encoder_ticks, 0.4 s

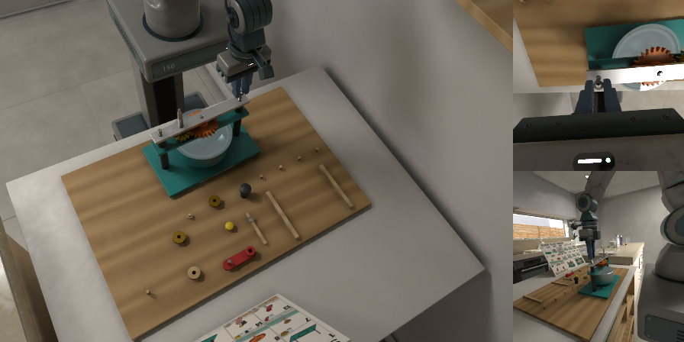R joints -3 8 1 134 0 38 1, 394 23 206, 0 0 -100, 6 -100 0, 14. Torso joints 579. Base. Camera 927 -333 954, -38 33 -87, 50 86 11
2014,2136,2059,3572,2046,2483,2055,14,579,0,0,2048

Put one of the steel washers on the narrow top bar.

2014,2142,2059,3575,2046,2474,2055,9,579,0,0,2048
